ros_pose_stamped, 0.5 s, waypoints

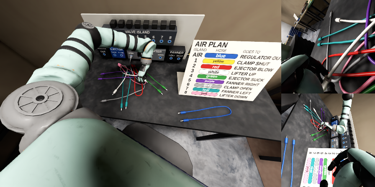R 363 -271 292, 33 -9 -94, 25 97 0, 13, tips 14 22 90, 14 58 91, 5 36 62. L 429 223 34, 1 -23 -97, 100 -3 2, 1, tips 15 -29 90, 16 -48 92, 5 -37 61. Base. Head 30 56. Camera 100 35 535, 40 28 -87, 50 -87 -5
right_pose: {position: {x: 0.3627, y: -0.2711, z: 0.2917}, orientation: {x: 0.123, y: 0.977, z: -0.022, w: 0.174}}
right_gripper: {position: 0.0130}
right_thumb: {thumb_x: 0.0138, thumb_y: 0.0215, thumb_z: 0.0902}
right_index: {index_x: 0.0141, index_y: 0.0578, index_z: 0.0914}
right_middle: {middle_x: 0.0051, middle_y: 0.0365, middle_z: 0.0624}
left_pose: {position: {x: 0.4286, y: 0.2230, z: 0.0344}, orientation: {x: 0.712, y: 0.692, z: -0.079, w: 0.088}}
left_gripper: {position: 0.0008}
left_thumb: {thumb_x: 0.0150, thumb_y: -0.0288, thumb_z: 0.0901}
left_index: {index_x: 0.0161, index_y: -0.0478, index_z: 0.0919}
left_middle: {middle_x: 0.0049, middle_y: -0.0366, middle_z: 0.0611}
base: {forward: 0.0000, left: 0.0000, turn_left: 0.000}
head: {pan: 0.522, tilt: 0.977}

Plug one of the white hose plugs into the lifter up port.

right_pose: {position: {x: 0.3627, y: -0.2710, z: 0.2918}, orientation: {x: 0.123, y: 0.977, z: -0.022, w: 0.174}}
right_gripper: {position: 0.0128}
right_thumb: {thumb_x: 0.0141, thumb_y: 0.0220, thumb_z: 0.0897}
right_index: {index_x: 0.0137, index_y: 0.0577, index_z: 0.0915}
right_middle: {middle_x: 0.0055, middle_y: 0.0364, middle_z: 0.0620}
left_pose: {position: {x: 0.4286, y: 0.2229, z: 0.0345}, orientation: {x: 0.712, y: 0.692, z: -0.079, w: 0.088}}
left_gripper: {position: 0.0000}
left_thumb: {thumb_x: 0.0153, thumb_y: -0.0344, thumb_z: 0.0880}
left_index: {index_x: 0.0165, index_y: -0.0414, index_z: 0.0893}
left_middle: {middle_x: 0.0049, middle_y: -0.0369, middle_z: 0.0555}
